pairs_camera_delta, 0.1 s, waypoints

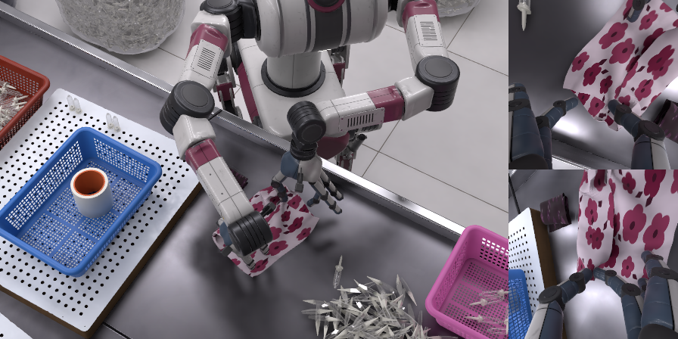R -46 151 1838, -16 10 98, 73 69 5, 0, tips 0 -10 144, 23 78 145, 0 7 147, -23 78 145. L 102 69 1903, -5 73 68, -98 -16 11, 44, tips 0 31 145, 23 -98 133, 0 -30 147, -23 -96 134. Camera 1647, 0 -57 -82

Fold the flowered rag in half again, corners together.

R: position x=-1 y=-1 z=+0 rotation rx=+0.1 ry=+0.0 rz=+0.2 grip=+1 thumb thumb_x=+0 thumb_y=+12 thumb_z=-5 index index_x=+0 index_y=+0 index_z=+0 middle middle_x=+0 middle_y=-21 middle_z=-11 ring ring_x=+0 ring_y=+0 ring_z=+0 | L: position x=-4 y=-1 z=+0 rotation rx=-0.5 ry=+0.6 rz=+1.1 grip=-5 thumb thumb_x=+0 thumb_y=-3 thumb_z=+0 index index_x=+0 index_y=-4 index_z=-4 middle middle_x=+0 middle_y=+4 middle_z=+0 ring ring_x=+0 ring_y=-6 ring_z=-6
